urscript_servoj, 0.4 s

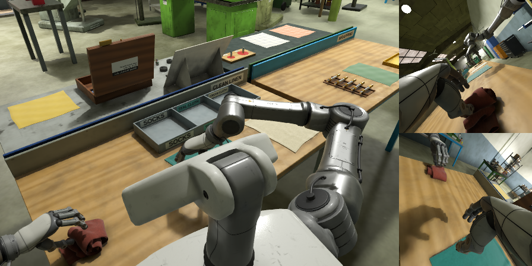R joints 64 72 -54 118 -93 58 -172, 512 -150 113, 0 0 -100, 61 79 0, 59, tips 12 13 134, 25 88 136, 7 88 135, -12 89 131. L joints 6 80 -12 127 141 -33 -66, 475 241 63, 22 -60 -77, -26 73 -64, 40, tips 14 -22 134, 25 -79 135, 7 -79 135, -12 -80 131. Torso joints 654. Base. Camera -125 123 755, 74 -34 -58, -43 -90 -1
servoj([1.1185, 1.2534, -0.9434, 2.0557, -1.6175, 1.0102, -2.9958]) # right
rq_move(109) # right
set_thumb([0.012, 0.013, 0.134]) # right
set_index([0.025, 0.088, 0.136]) # right
set_middle([0.007, 0.088, 0.135]) # right
set_ring([-0.012, 0.089, 0.131]) # right
servoj([0.1053, 1.3931, -0.2146, 2.2173, 2.4568, -0.5712, -1.1587]) # left
rq_move(156) # left
set_thumb([0.014, -0.022, 0.134]) # left
set_index([0.025, -0.079, 0.135]) # left
set_middle([0.007, -0.079, 0.135]) # left
set_ring([-0.012, -0.080, 0.131]) # left
set_torso([0.654])
set_base([0.000, 0.000, 0.0000])

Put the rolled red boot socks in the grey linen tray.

set_middle([0.006, 0.089, 0.135]) # right
set_ring([-0.011, 0.089, 0.131]) # right
servoj([0.2897, 1.5570, -0.3421, 2.2874, 2.3359, -0.5685, -0.9268]) # left
rq_move(79) # left
set_thumb([0.011, -0.006, 0.134]) # left
set_index([0.025, -0.096, 0.135]) # left
set_middle([0.007, -0.096, 0.135]) # left
set_ring([-0.012, -0.097, 0.131]) # left
set_base([0.000, 0.000, -0.0001])
